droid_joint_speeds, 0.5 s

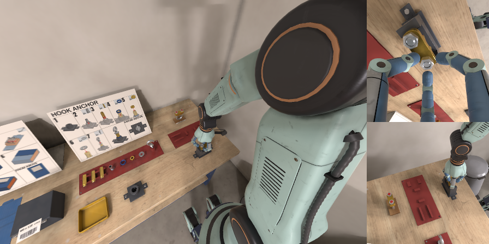R joints 9 6 132 3 32 -136, 316 -54 98, 0 0 -100, -56 83 0, 29, tips 0 -22 147, 19 11 146, -20 11 147. Torso joints 230. Base. Camera 46 178 675, 60 -27 -75, -41 -91 0

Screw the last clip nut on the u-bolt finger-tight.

[-0.01, 0.00, 0.00, -0.02, 0.00, -0.02, 0.87, 0.000, 0.011, 0.000, -0.008, -0.004, 0.000, 0.009, -0.006, 0.000, 0.000, 0.000, 0.000, 0.000]
